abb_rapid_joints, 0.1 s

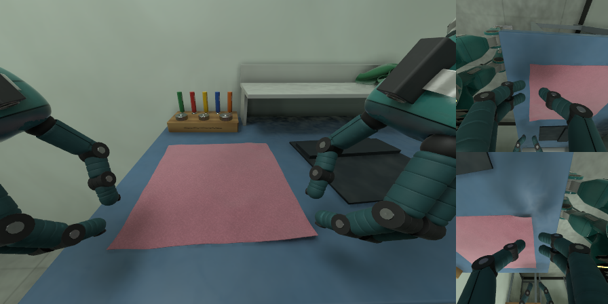R joints 83 73 -80 138 -95 55 82, 309 -107 928, 3 38 -92, -100 -2 -4, 21, tips 0 -19 146, 12 18 146, -12 18 147. L joints 118 73 -124 140 -95 34 85, 301 140 925, 4 -34 -94, 100 3 4, 21, tips 0 19 145, 12 -18 147, -12 -18 146. Torso joints 480. Base. Head 0 31. Camera 198 0 1057, 85 0 -52, 0 -100 0
T_ROB_R: MoveAbsJ [82.9,72.5,-79.9,137.9,-95.2,55.4,81.8], vmax, fine, tool0;
T_ROB_R: g_MoveTo 20.5;
T_ROB_R: Set_thumb [0.0,-19.3,145.6];
T_ROB_R: Set_index [11.5,18.4,146.5];
T_ROB_R: Set_middle [-11.5,18.2,146.8];
T_ROB_L: MoveAbsJ [118.1,73.5,-123.8,140.3,-95.0,33.6,85.2], vmax, fine, tool0;
T_ROB_L: g_MoveTo 20.5;
T_ROB_L: Set_thumb [0.0,19.4,145.3];
T_ROB_L: Set_index [11.5,-18.4,146.6];
T_ROB_L: Set_middle [-11.5,-18.0,146.3];
Set_torso [479.9];
Set_base [0.0,0.0,0.0];
Set_head [0.0,31.4];

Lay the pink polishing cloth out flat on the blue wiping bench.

T_ROB_R: MoveAbsJ [83.0,72.5,-79.9,137.9,-95.1,55.5,81.8], vmax, fine, tool0;
T_ROB_R: g_MoveTo 20.3;
T_ROB_R: Set_thumb [0.0,-19.7,145.9];
T_ROB_R: Set_index [11.5,18.3,146.4];
T_ROB_R: Set_middle [-11.5,18.1,146.9];
T_ROB_L: MoveAbsJ [118.2,73.4,-123.8,140.2,-94.6,33.7,84.9], vmax, fine, tool0;
T_ROB_L: g_MoveTo 20.7;
T_ROB_L: Set_thumb [0.0,19.6,145.3];
T_ROB_L: Set_index [11.5,-18.3,146.7];
T_ROB_L: Set_middle [-11.5,-17.9,146.3];
